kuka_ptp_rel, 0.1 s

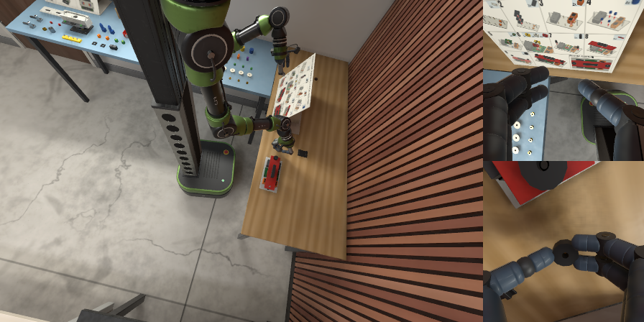R joints -25 3 70 -41 -55 -105, 476 -99 25, 0 0 -100, -85 52 0, 17, tips 0 -17 129, 12 16 130, -12 16 130. L joints 0 -14 142 31 -109 86, 404 187 352, 43 16 -89, -14 -96 -24, 32, tips 0 25 146, 12 -24 147, -12 -24 147. Torso joints 838. Base. Camera 168 -653 1069, 7 40 -91, 99 7 11

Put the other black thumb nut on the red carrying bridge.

R: PTP_REL {A1 0.38, A2 -0.69, A3 1.66, A4 0.47, A5 -0.67, A6 -0.89}
R: GRIP(1.9)
L: GRIP(32.1)
